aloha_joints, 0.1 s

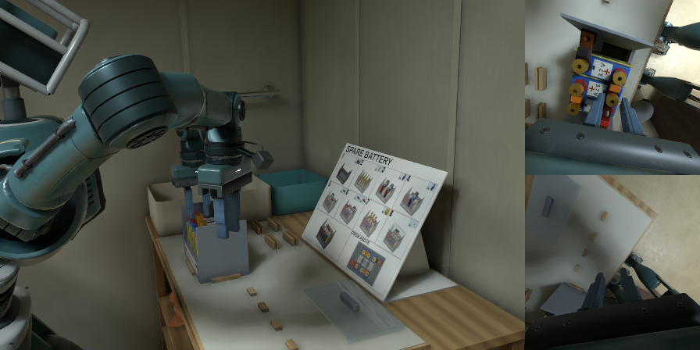R joints 138 50 -125 120 -61 81 104, 366 -209 1000, -2 1 -100, -71 -70 1, 28. L joints 113 38 -108 118 105 -79 168, 382 125 932, 0 0 -100, -100 -4 0, 28. Torso joints 324. Base. Camera 158 -999 1289, 32 92 -23, 94 -34 -5
[1.973, 0.664, -1.888, 2.052, 1.825, -1.376, 2.927, 0.26, 2.412, 0.870, -2.179, 2.101, -1.069, 1.406, 1.814, 0.26, 0.324, 0.000, 0.000, 0.000]

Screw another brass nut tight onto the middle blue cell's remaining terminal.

[1.973, 0.664, -1.888, 2.052, 1.825, -1.376, 2.927, 0.00, 2.412, 0.870, -2.179, 2.101, -1.069, 1.406, 1.814, 0.26, 0.324, 0.000, 0.000, 0.000]
